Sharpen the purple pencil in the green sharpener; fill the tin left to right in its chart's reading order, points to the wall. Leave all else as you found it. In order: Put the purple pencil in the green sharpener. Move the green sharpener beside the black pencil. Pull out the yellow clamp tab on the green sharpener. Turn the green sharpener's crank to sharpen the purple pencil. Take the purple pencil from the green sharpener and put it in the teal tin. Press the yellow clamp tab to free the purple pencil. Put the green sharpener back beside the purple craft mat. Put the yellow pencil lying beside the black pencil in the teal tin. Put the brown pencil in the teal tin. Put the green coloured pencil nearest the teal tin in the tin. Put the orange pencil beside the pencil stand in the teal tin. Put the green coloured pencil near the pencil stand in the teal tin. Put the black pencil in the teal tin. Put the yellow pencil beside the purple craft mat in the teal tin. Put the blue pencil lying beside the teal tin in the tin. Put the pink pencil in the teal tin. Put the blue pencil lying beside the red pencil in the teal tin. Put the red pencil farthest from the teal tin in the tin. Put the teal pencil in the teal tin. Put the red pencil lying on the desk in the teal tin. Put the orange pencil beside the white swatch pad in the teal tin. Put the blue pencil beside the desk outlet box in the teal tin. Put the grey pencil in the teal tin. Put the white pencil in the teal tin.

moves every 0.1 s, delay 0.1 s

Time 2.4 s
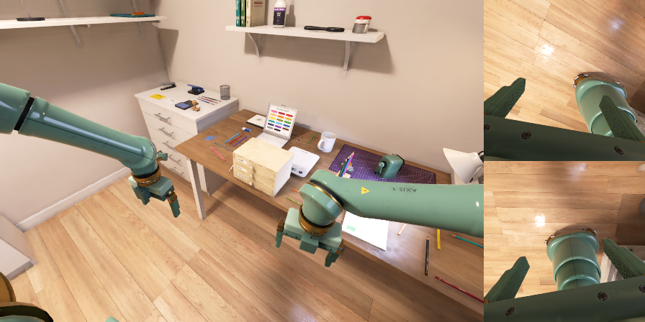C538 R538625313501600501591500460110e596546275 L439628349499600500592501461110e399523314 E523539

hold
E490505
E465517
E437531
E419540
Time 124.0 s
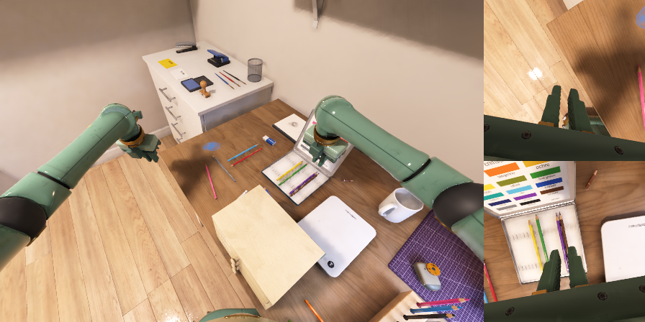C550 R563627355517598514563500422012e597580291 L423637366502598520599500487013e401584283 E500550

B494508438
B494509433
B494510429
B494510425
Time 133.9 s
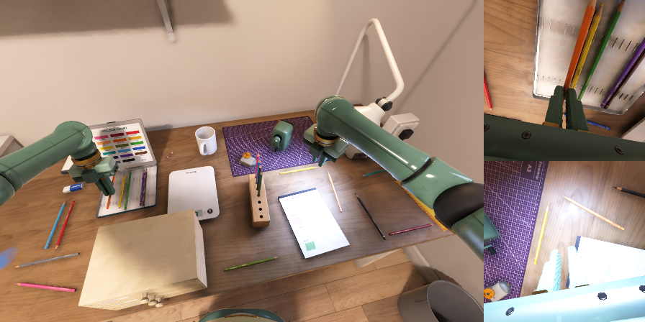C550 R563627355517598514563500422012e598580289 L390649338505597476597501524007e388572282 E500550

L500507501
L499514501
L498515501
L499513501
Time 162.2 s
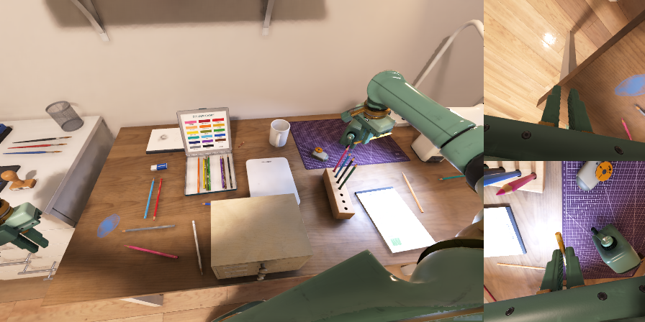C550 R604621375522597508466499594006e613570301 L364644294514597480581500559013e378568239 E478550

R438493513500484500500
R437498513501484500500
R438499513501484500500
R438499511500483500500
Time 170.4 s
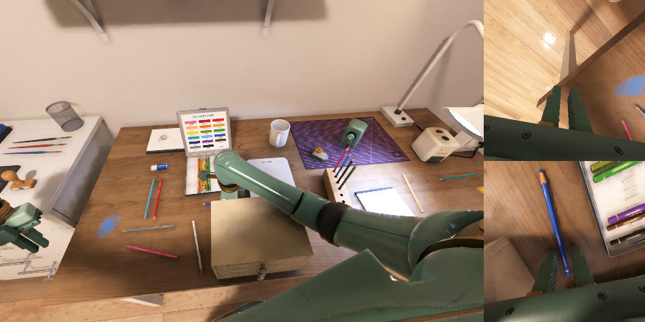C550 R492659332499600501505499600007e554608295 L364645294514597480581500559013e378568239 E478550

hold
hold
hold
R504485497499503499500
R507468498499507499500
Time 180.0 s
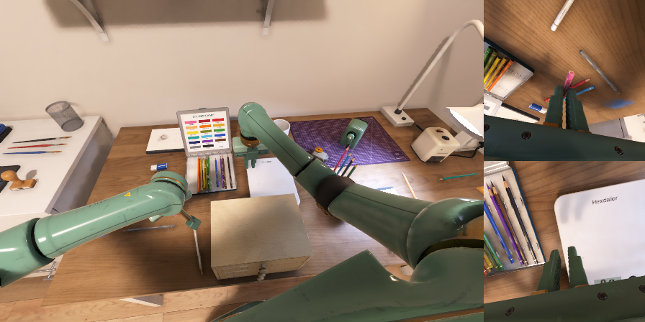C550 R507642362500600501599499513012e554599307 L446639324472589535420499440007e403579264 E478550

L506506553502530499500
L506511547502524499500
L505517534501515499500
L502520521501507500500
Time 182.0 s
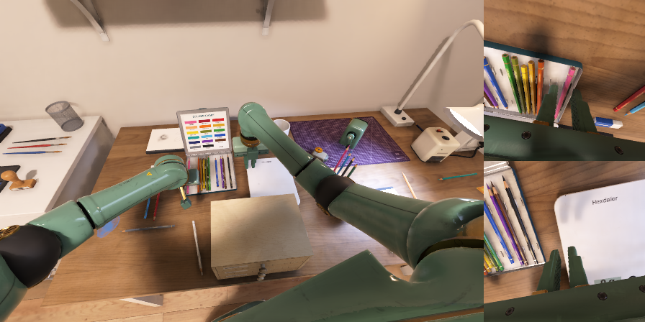C550 R507642362500600501599499513012e554599307 L450655354494589545401500487021e418581271 E478550

hold
hold
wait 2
L499483498
L495467494
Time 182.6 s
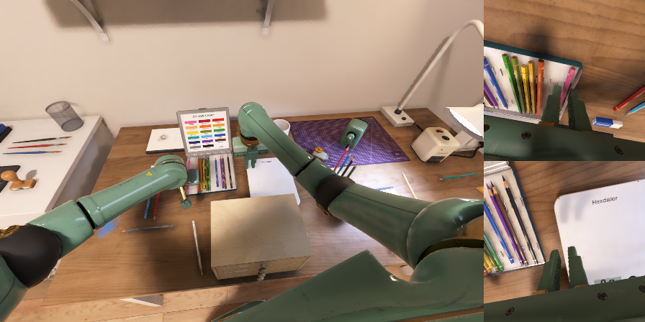C550 R507642362500600501599499513012e554599307 L450655354494589545401500487013e418581271 E478550

L481465485
L466472475500501500514
L458484469500502500500
L457495466500502500500
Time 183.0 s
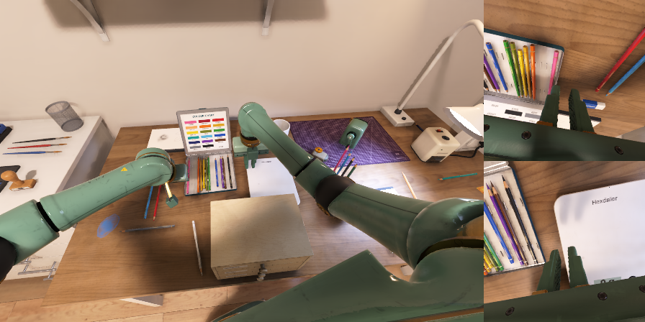C550 R507642362500600501599500513012e554599307 L442642347494589546401500487027e404576266 E478550

L458502467499502500500
L461507471499502500500
L471514479
L482517487
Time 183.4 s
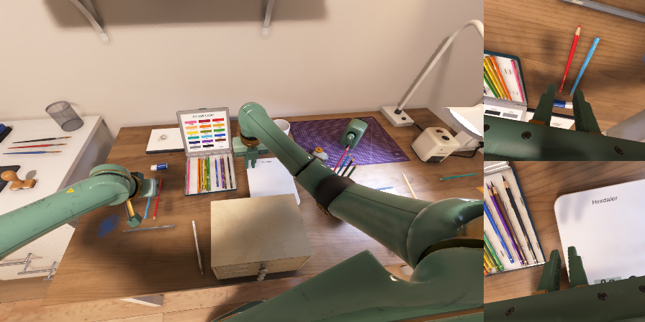C550 R507642362500600501599500513012e554599307 L424642334496589546400500490027e388574252 E478550

L492512493
hold
hold
hold
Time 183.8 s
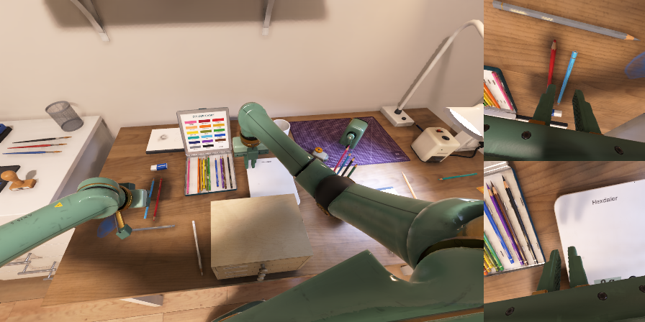C550 R507642362500600501599499513012e554599307 L419647330496589546400500491027e386575247 E478550

L498510499
L497521499
L498523499
L499519500
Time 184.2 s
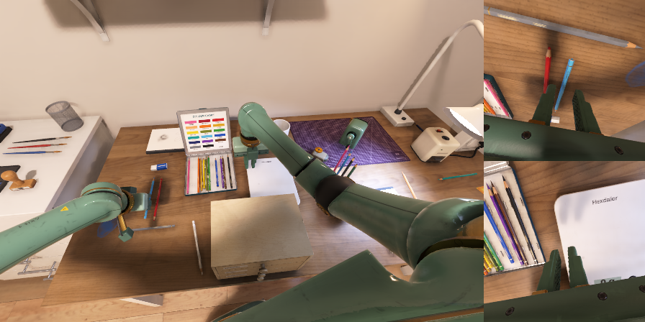C550 R507642362500600501599499513012e554599307 L419653330496589545400500490027e387577247 E478550

L500512499
L500505499
hold
hold
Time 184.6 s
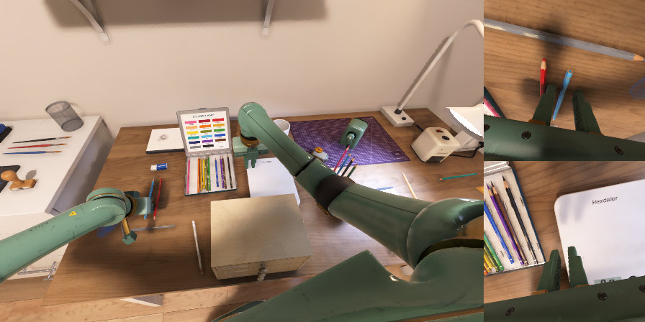C550 R507642362500600501599499513012e554599307 L418658330496589545400500491027e389580247 E478550

L500500500500500500474
hold
hold
hold
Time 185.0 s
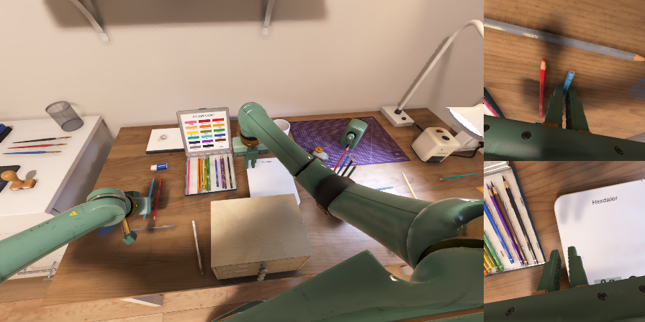C550 R507642362500600501599499513012e554599307 L418658330496589545400500491007e389580248 E478550

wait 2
L503480499
L509461499500499499500
L523456497500499497500
L540460495500499496500
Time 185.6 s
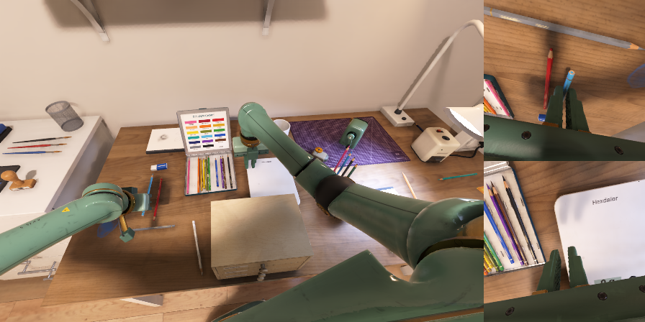C550 R507642362500600501599499513012e554599307 L420650330496589546401501490007e387576247 E478550

L554474495500499496500
L562488498500499495500
L565497507501499494500
L562500519501499494500
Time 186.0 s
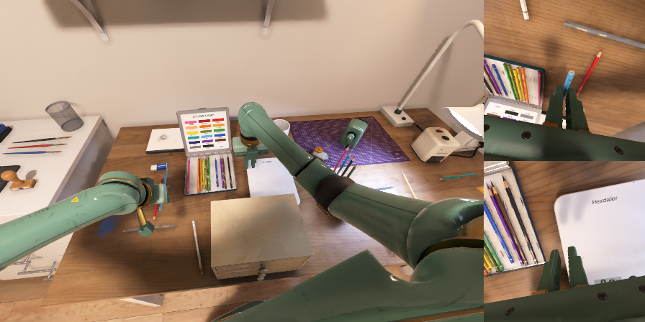C550 R507642362500600501599499513012e554599307 L441638328501589546401508488007e391576254 E478550

L553500533501499495500
L544500544501499495500
L537503549501499495500
L532509547502500496500
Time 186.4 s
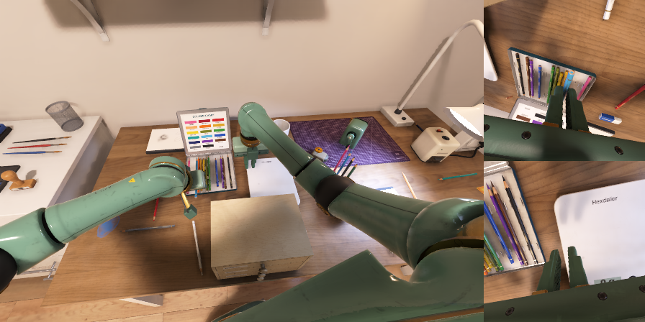C550 R507642362500600501599499513012e554599307 L465639342507588546402515487007e409579268 E478550

L521519534502500498500
L510524519
L503516509
L500505502501500499500
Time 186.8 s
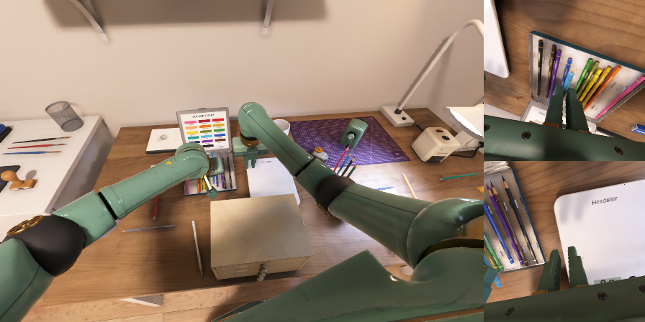C550 R507642362500600501599499513012e554599307 L475647357510588547403519486007e428581275 E478550

L499500500
hold
L499500500
L499506500
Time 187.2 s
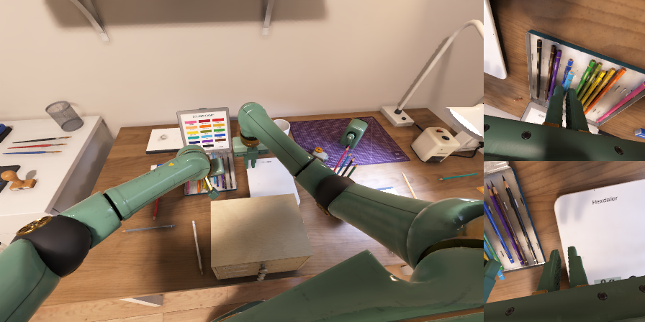C550 R507642362500600501599499513012e554599307 L475648358511587548403520487007e429581275 E478550

L497512500
L497513500
L498511499
L499507499
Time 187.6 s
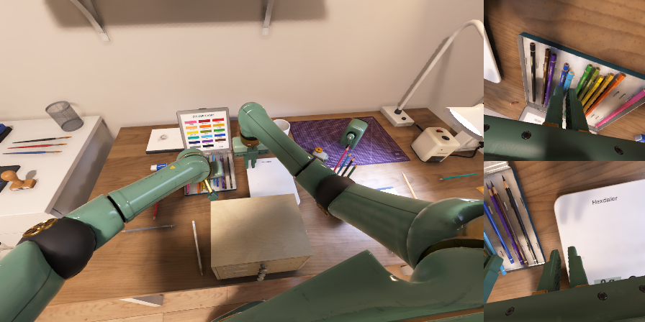C550 R507642362500600501599499513012e554599307 L474652358511587548403520486007e431582274 E478550

L500503499500500500514
L500501500500500500506
L500500500
hold
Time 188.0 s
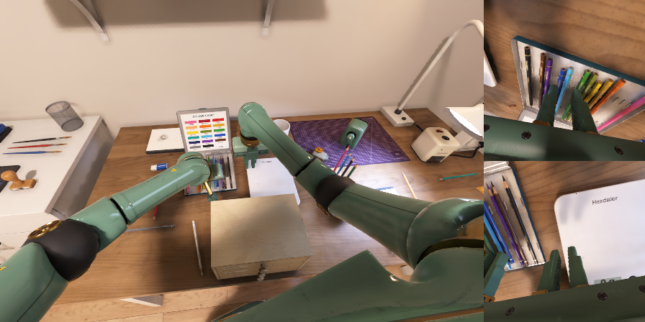C550 R507642362500600501599499513012e554599307 L474654358511587548403520487016e431583274 E478550

hold
hold
hold
R498488489502493501500 L497482498500499500500
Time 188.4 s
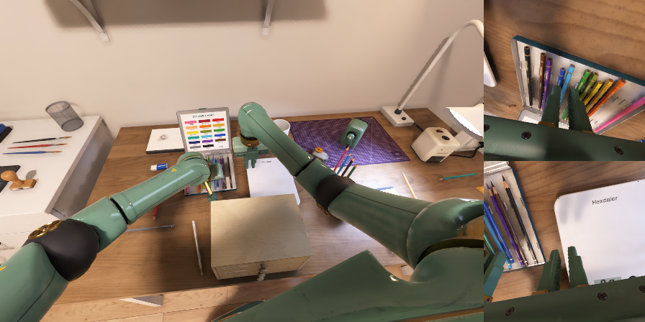C550 R507642362500600501599499513012e554599307 L474654358511587548403520487013e431583274 E478550

R495475479505485501500 L492464496500498500500
R493468474508477502500 L480457489500496500500
R492466472509470504500e527498501 L468457484500494500500e454483492
R491465471509466505500e535490509 L459461480500493500500
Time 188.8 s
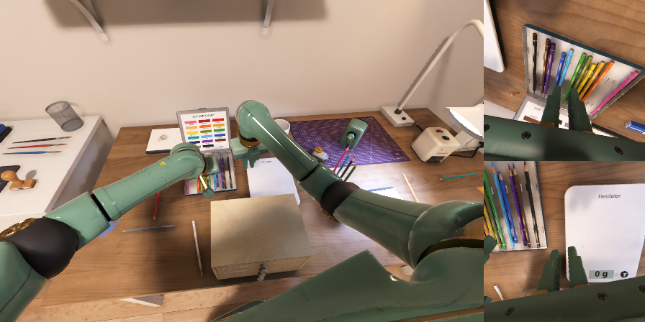C550 R505633354497600508594500533012e558602304 L470642356510587548403520483013e421580273 E478550

R491466470508465506500e528491506 L455465477499492500500
R489466471507464508500e517497500 L452468476499491500500
R487466471507464509500e510499498 L450469475500490500500
R487465471505466510500e507497501 L450470475500490500500
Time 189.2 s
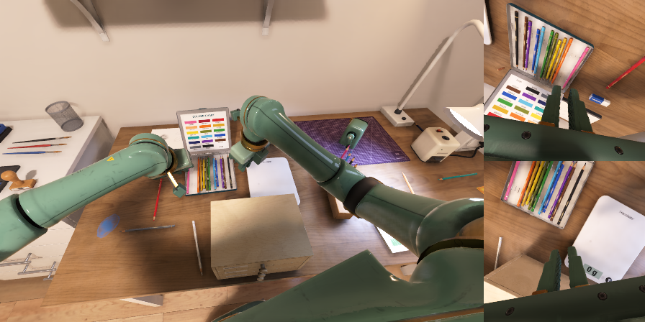C550 R501618342481597517565500576012e569599306 L451626346504587549406520472013e401573266 E478550

R487464470504468510500e504495505 L451470476499490501500
R488466470503473508500e502492509 L452470477499490501500
R491471473501480506500e501490510 L451470477499490500500
R495483484500489503500 L451470477499491500500
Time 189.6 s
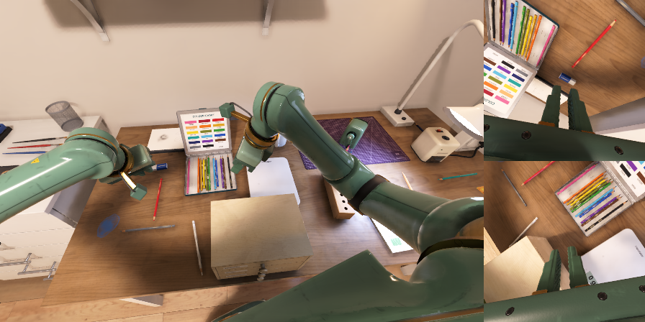C550 R496603329461592510524500597012e571597308 L430613336496587550411520458013e385565254 E478550

R499494494 L453471478499492500500
L459474481499494500500
L467478485500495500500
L480486491
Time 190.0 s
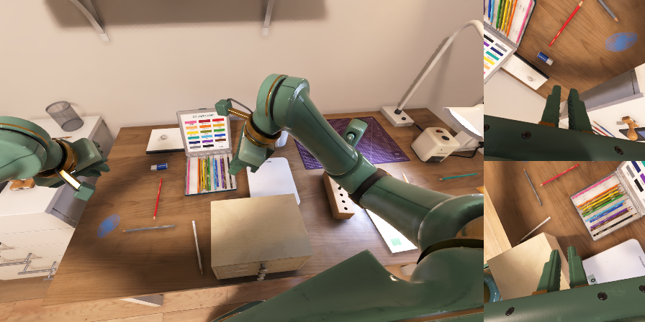C550 R495599325458590506515500599012e572595310 L410601326491587548417520448013e375557241 E478550

hold
hold
hold
hold
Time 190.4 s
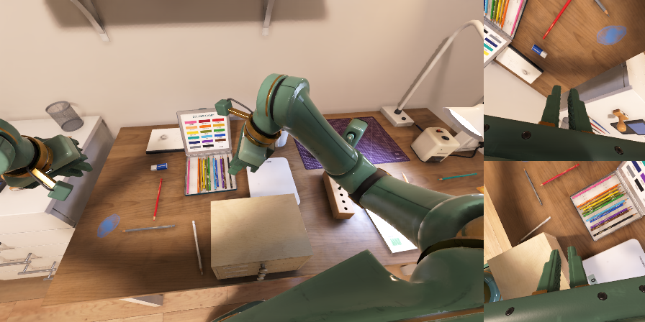C550 R495599325458590506515500599012e572595310 L405598324490587548418520446013e373555237 E478550

B500498500
B499494498
B498489496
B498484494
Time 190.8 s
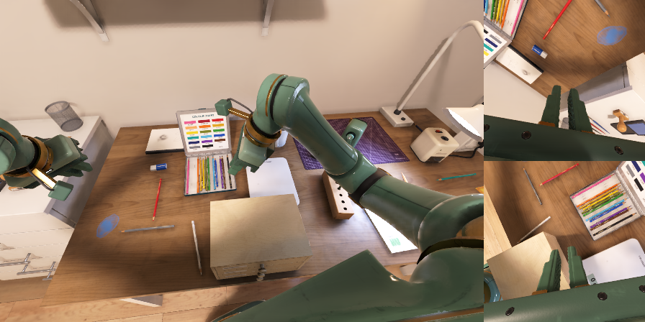C550 R495599325458591506515500599012e572595310 L405598324490587548418520446013e374555237 E478550

B498480492
B497476491
B496472489
L501499499 B495467488
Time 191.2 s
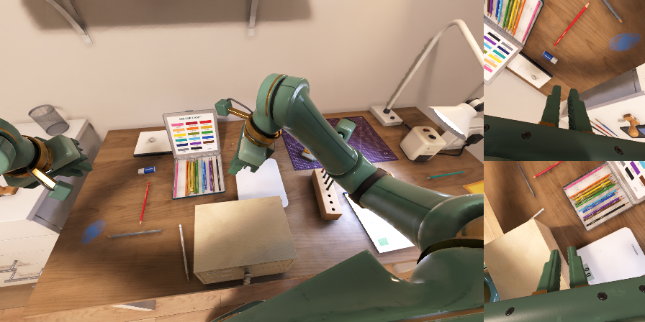C550 R495599325458591506515500599012e572595310 L405598324490587548418520446013e373555237 E478550

B495463487
B494460485
B494457483
B493454482
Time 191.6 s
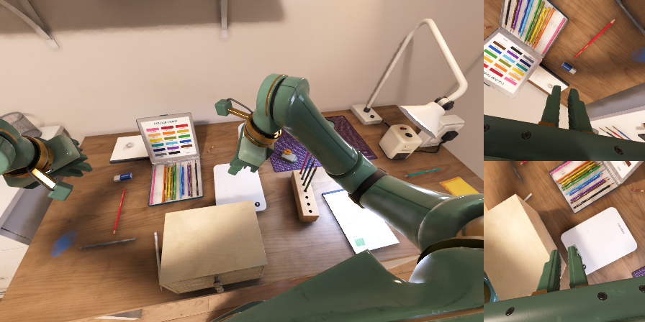C550 R495599325458590506515500599012e572595310 L405598324490587548418520446013e373555237 E478550

B493451482
B493448481
B492446480
B491444479
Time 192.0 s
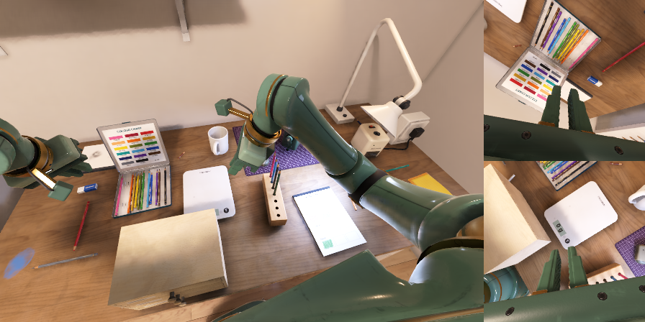C550 R495599325458590506515500599012e572595310 L405598324490587548418520446013e373555237 E478550

B491443478
B492441478
B492440478
B491440478
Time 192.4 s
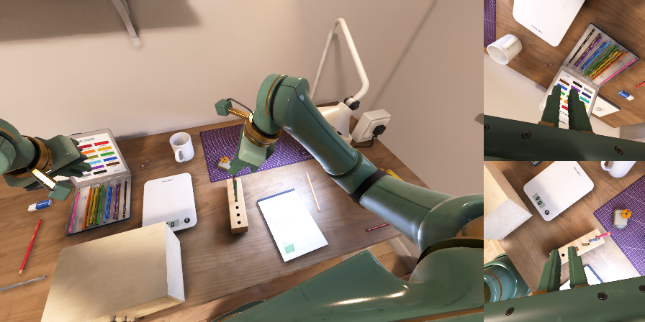C550 R495598325458590506515500599012e572595310 L405598324490587548418520446013e373555237 E478550

B491440478
B491441478
B491442478
B491442478
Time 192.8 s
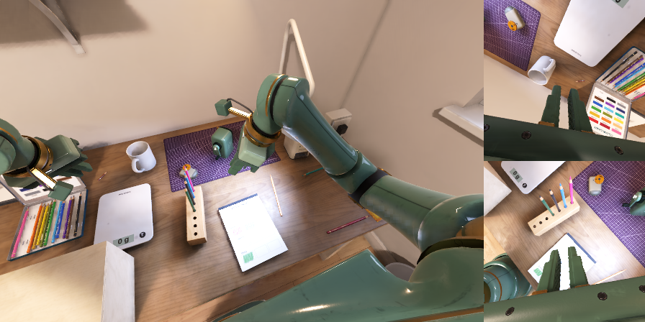C550 R495599325458590506515500599012e572595310 L405598324489587548418520446013e373555237 E478550

B492444479
B492446480
B492447480
B493450481
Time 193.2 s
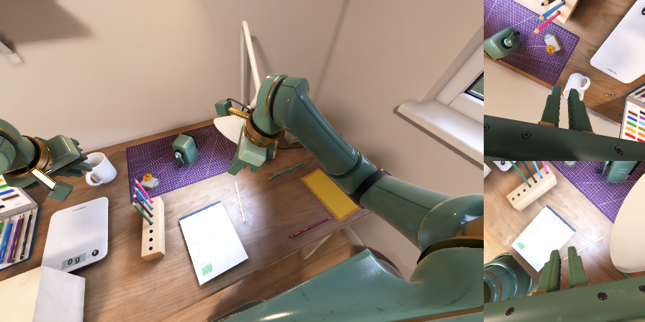C550 R495599325458590506515500599012e572595310 L405598324489587548418520446013e373555237 E478550

B493453482
B494455483
B494458485
B495463486
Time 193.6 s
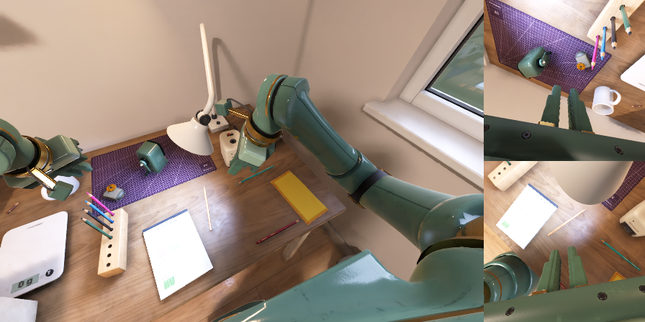C550 R495599325458590506515500599012e572595310 L405598324489587548418520446013e373555237 E478550

B495466487
B496470489
B497474490
B497479492
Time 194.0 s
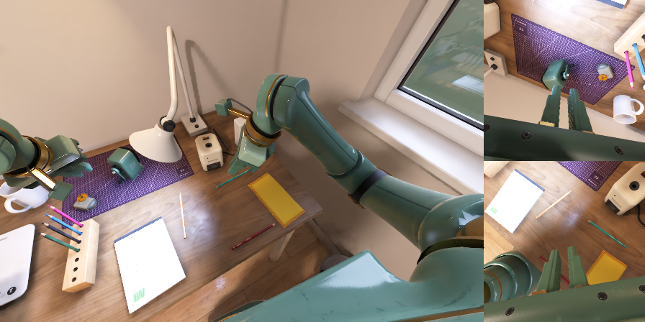C550 R495599325458590506515500599012e572595310 L405598324489587548418520446013e373555237 E478550

B497483494
B498487495
B499492497
hold
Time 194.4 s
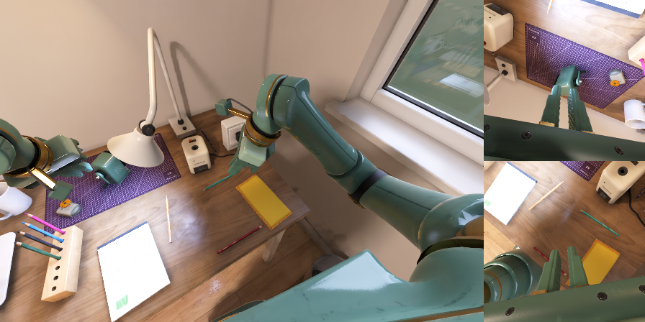C550 R495599325458590506515500599012e572595310 L405598324489587548418520446013e373555237 E478550

hold
hold
hold
hold
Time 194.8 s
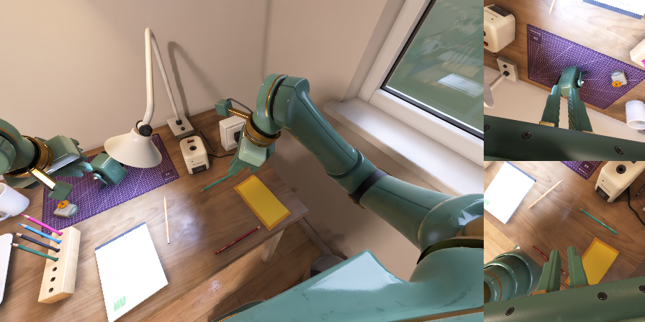C550 R495599325458590506515500599012e572595310 L405598324490587548418520446013e373555237 E478550

L508511485498496499500
L517523469496491498500
L523528460494486497500
L526531455492482496514
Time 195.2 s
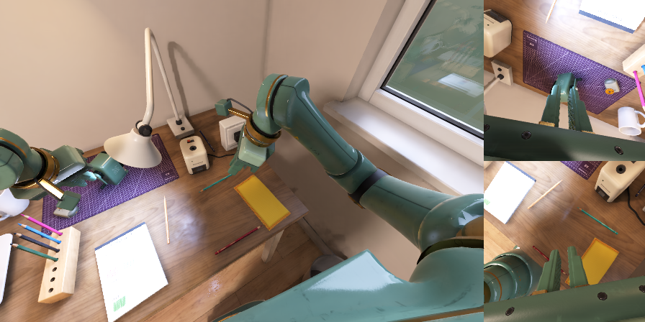C550 R495599325458590506515500599012e572595310 L408603318488589545422520440013e373556235 E478550

L527534453491480495500
L527536454490478493500
L528535455490476492500
L531534456491475491500
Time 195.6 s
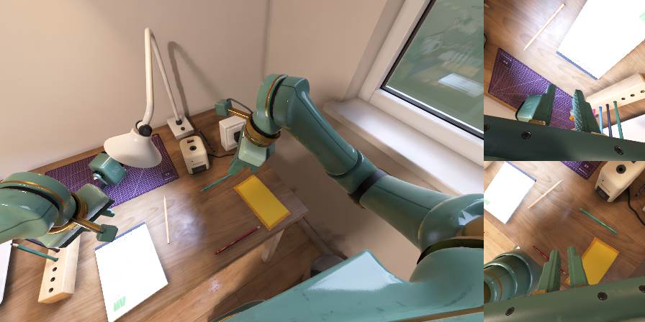C550 R495599325458590506515500599012e572595310 L420618298484594529445516418027e374561235 E478550

L536532462492475490500
L542530469492475489500
L550524481494475488500
L555518494496475487500
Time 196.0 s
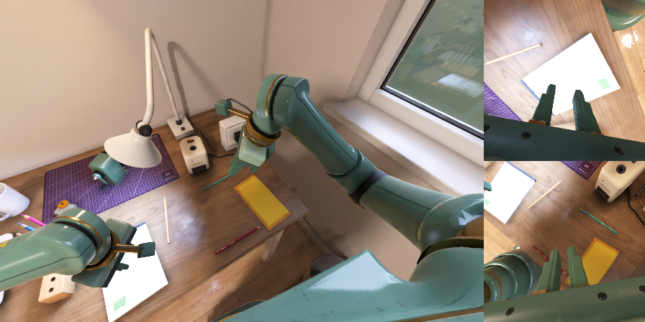C550 R495599325458590506515500599012e572595310 L436632281491599512482510402027e379570239 E478550

L558512506497475487500
L559506516498476487500
L559501524499477488500
L558500528500479489500
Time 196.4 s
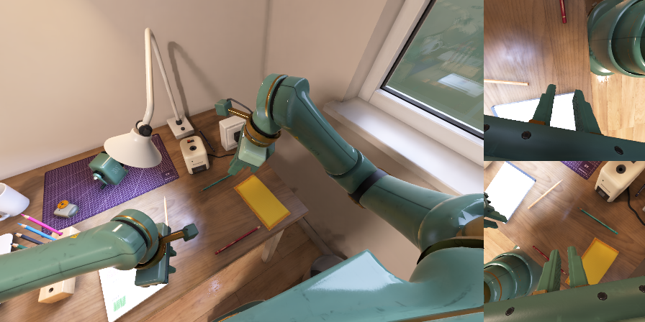C550 R495599325458590506515500599012e572595310 L461638283506600507521505402027e391579251 E478550

L555503529502482490500
L548509527503485492500
L535518519502490494500
L521523511502495497500
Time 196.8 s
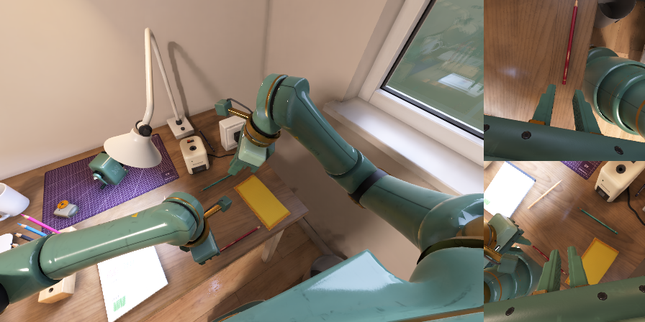C550 R495599325458590506515500599012e572595310 L485641294517598510548501412027e408586261 E478550

L509516505
L502505502501500499500
hold
hold
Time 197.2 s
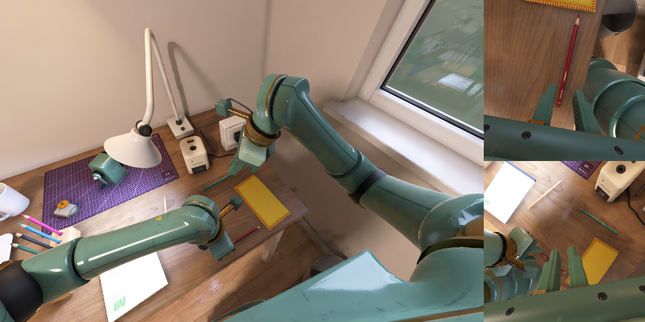C550 R495599325458590506515500599012e572595310 L491647297519597512552500414027e413591261 E478550

hold
hold
L501500500
hold
hold
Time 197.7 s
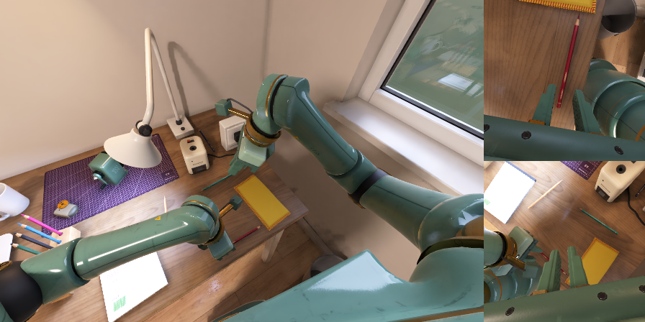C550 R495599325458590506515500599012e572595310 L491647297520597512551500414027e413591261 E478550

L500499500
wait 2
L499511499
L497522498500499500500
L497524498
L498519499
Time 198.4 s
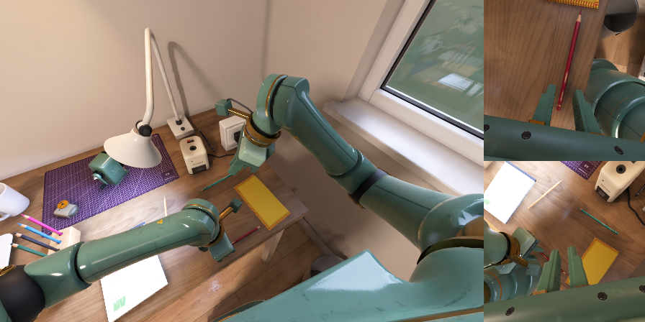C550 R495599325458590506515500599012e572595310 L490652297520597512552500415027e414593259 E478550

L500512499
L501506499
hold
L500500500
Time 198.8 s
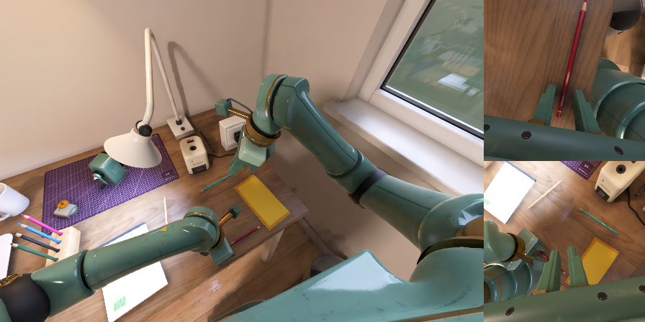C550 R495599325458590506515500599012e572595310 L490658297520597512552500415027e415595257 E478550

L500500500500500500474
hold
hold
hold
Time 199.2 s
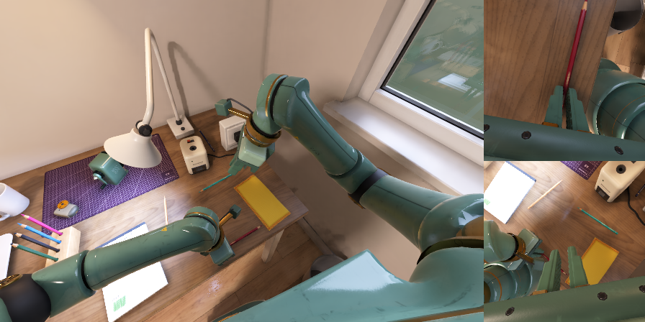C550 R495599325458590506515500599012e572595310 L490658297520597512552500415007e415595257 E478550

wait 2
R497512510500496499500
R494526520500491498500e491510492
R491535527500486496500e484511492
R491539530501481495514e474511492
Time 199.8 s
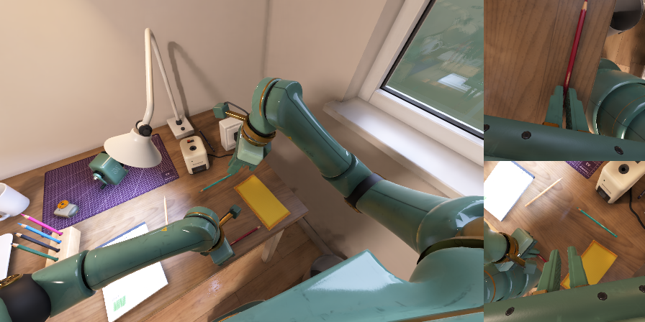C550 R494604329459591503508500600012e570597308 L490658297520597512552500415007e415595257 E478550

R490540531501477494500e468508494
R490540533502476494500e464503498
R490540533503476494500e462499500
R491542532503477494500
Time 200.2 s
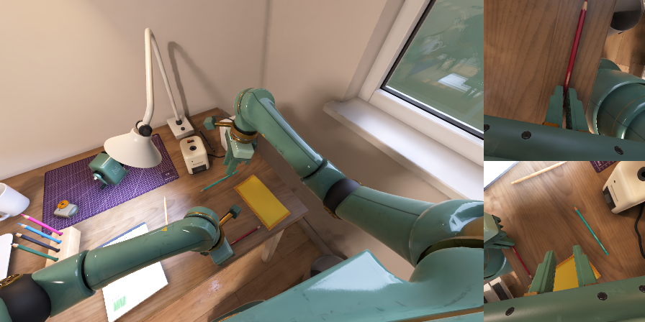C550 R490621343468594491476501597026e556600306 L490658297520597512552500415007e415595257 E478550

R491541530504481496500 L500499499
R492540527504485497500
R495535519503491498500
R497528512503496499500
